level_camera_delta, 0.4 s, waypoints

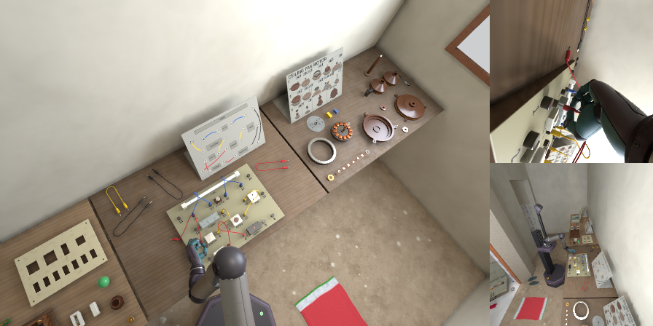R -79 1264 161, 46 44 77, -86 -2 52, 0, tips 18 35 106, 19 56 107, 6 45 62, -10 43 56, -22 42 51. Base. Camera 1323, 8 91 40, 100 -9 0

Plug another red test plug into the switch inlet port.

R500502500500500500499t501509495i502492495m500500500r500500500l500500500 B500500500
